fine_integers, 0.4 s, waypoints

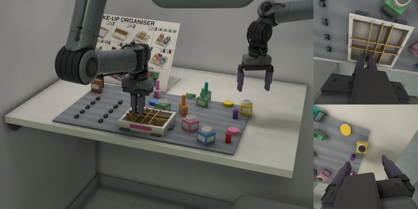R 258 -296 125, 0 0 -100, 0 -100 0, 94. L 204 138 70, 0 0 -100, -46 -89 0, 14. Base. Camera -1319 312 767, 90 -14 -40, -14 -99 3
25779,-29561,12549,31411,6,6,9400,20406,13756,6961,-30496,7495,-3,1436,0,0,0

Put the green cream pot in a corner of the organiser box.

25783,-29609,12554,31409,9,4,9400,20388,13737,7376,-30498,7499,25,1436,6,11,-2
